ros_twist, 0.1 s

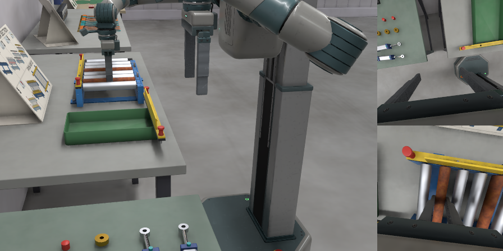R 544 -134 69, 0 0 -100, 1 -100 0, 31. L 346 520 257, 0 0 -100, 0 -100 0, 128. Base. Camera 551 1462 544, -18 -90 -39, -98 19 1

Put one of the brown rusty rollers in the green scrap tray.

right_twist: {linear: {x: 0.000, y: 0.003, z: 0.040}, angular: {x: 0.01, y: 0.36, z: 0.00}}
right_gripper: {position: 0.001}
left_twist: {linear: {x: 0.000, y: 0.000, z: 0.000}, angular: {x: 0.00, y: 0.00, z: 0.00}}
left_gripper: {position: 0.128}
cmd_vel: {linear: {x: 0.000, y: 0.000}, angular: {z: 0.00}}
